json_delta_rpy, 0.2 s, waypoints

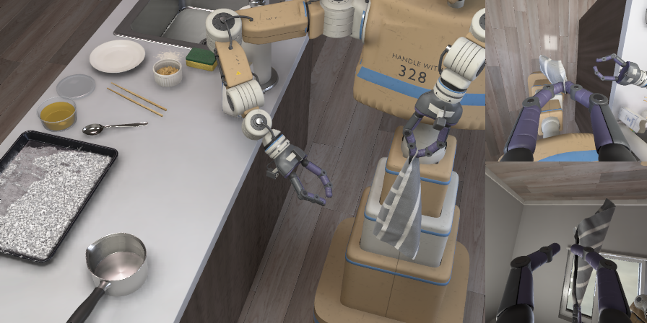R 429 -201 1028, 28 81 -52, -96 26 -12, 16, tips 0 -17 145, 0 15 145. L 408 -18 1214, 17 -24 -96, 5 -97 25, 0, tips 0 4 147, 0 -8 146. Camera 1513 -11 2239, -66 -24 -71, -32 95 -2

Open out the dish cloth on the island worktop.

{"right": {"position": {"x": 13.8, "y": 13.7, "z": -11.6}, "rotation": {"roll": 0.9, "pitch": 1.4, "yaw": 8.5}, "grip": 0.18, "thumb": {"thumb_x": 0.0, "thumb_y": -2.9, "thumb_z": 1.3}, "index": {"index_x": 0.0, "index_y": 4.5, "index_z": 1.6}}, "left": {"position": {"x": -0.3, "y": 0.2, "z": 0.2}, "thumb": {"thumb_x": 0.0, "thumb_y": -33.9, "thumb_z": -24.3}, "index": {"index_x": 0.0, "index_y": 43.5, "index_z": -33.3}}}
